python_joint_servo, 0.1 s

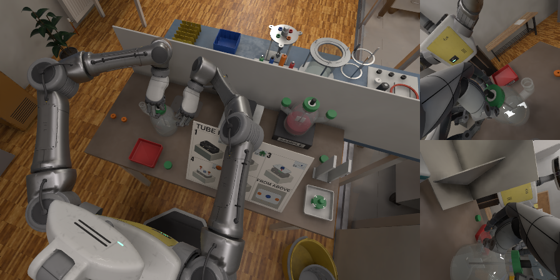R joints 100 17 -116 46 -9 106 6, 564 83 125, -31 48 -82, -93 -33 15, 15, tips 16 36 133, 26 68 136, 7 68 135, -11 47 60. L joints 97 52 -79 91 139 -107 -114, 562 170 180, 0 -2 -100, 100 5 -1, 49, tips 13 -17 134, 25 -83 135, 6 -82 135, -11 -47 60. Torso joints 658. Base. Camera 185 -205 931, 38 16 -91, 35 -94 -2
right.servo_j([1.749, 0.296, -2.028, 0.803, -0.152, 1.848, 0.109])
right.gripper.move(0.015)
right.move_thumb(0.016, 0.036, 0.133)
right.move_index(0.026, 0.068, 0.136)
right.move_middle(0.007, 0.068, 0.135)
right.move_ring(-0.011, 0.047, 0.060)
left.servo_j([1.695, 0.903, -1.371, 1.580, 2.432, -1.861, -1.983])
left.gripper.move(0.049)
left.move_thumb(0.013, -0.017, 0.134)
left.move_index(0.025, -0.083, 0.135)
left.move_middle(0.006, -0.082, 0.135)
left.move_ring(-0.011, -0.047, 0.060)
torso.move(0.658)
base.move(0.000, 0.000, 0.000)

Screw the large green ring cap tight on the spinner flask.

right.servo_j([1.749, 0.301, -2.027, 0.806, -0.152, 1.848, 0.107])
right.gripper.move(0.001)
right.move_thumb(0.015, 0.050, 0.129)
right.move_index(0.023, 0.055, 0.131)
right.move_middle(0.006, 0.057, 0.130)
left.servo_j([1.700, 0.935, -1.384, 1.589, 2.459, -1.793, -1.887])
left.gripper.move(0.035)
left.move_thumb(0.014, -0.049, 0.126)
left.move_index(0.024, -0.067, 0.132)
left.move_middle(0.007, -0.070, 0.132)
left.move_ring(-0.011, -0.046, 0.060)
torso.move(0.656)
